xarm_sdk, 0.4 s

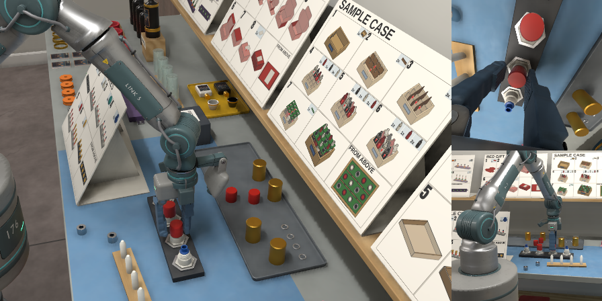R 594 -50 56, 0 0 -100, 94 35 0, 38. Base. Camera 713 -993 881, -2 84 -54, 100 4 2
arm.set_servo_cartesian([594.3, -49.5, 55.5, -179.8, 0.0, 110.3])
arm.set_gripper_position(361)
base.move(0.0, 0.0, 0.0)

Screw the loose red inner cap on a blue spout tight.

arm.set_servo_cartesian([584.0, -39.8, 55.6, -179.9, -0.6, 160.4])
base.move(0.2, 0.0, 0.0)
